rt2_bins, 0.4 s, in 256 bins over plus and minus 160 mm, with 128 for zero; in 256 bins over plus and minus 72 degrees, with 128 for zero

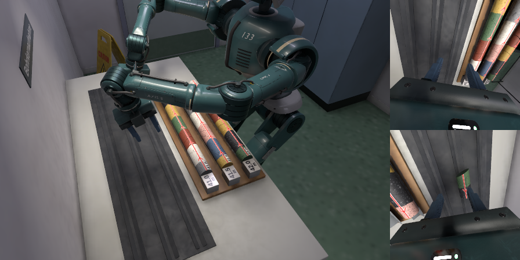R 529 -95 96, 26 0 -97, 97 1 26, 56. L 538 200 151, -26 1 -96, -96 0 26, 56. Base. Camera 626 800 732, -27 -66 -70, -92 39 -1

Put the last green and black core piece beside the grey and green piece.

0 151 120 115 129 127 128 125 128 128 128 128 128 128 125 128 128 128
